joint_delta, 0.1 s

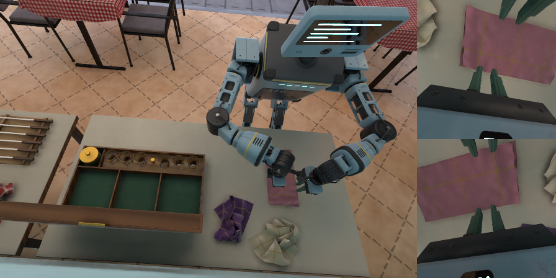R joints 111 23 -82 85 86 -86 -29, 561 -71 68, 1 16 -99, 100 0 1, 20. L joints 115 17 -87 76 90 -83 -32, 581 42 69, 0 -16 -99, -100 0 0, 20. Torso joints 371. Base. Camera 918 -418 1022, -50 3 -86, -5 100 6

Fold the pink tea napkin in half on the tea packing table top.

R499500500502499500503500 L499501500503499500502500 B500500500
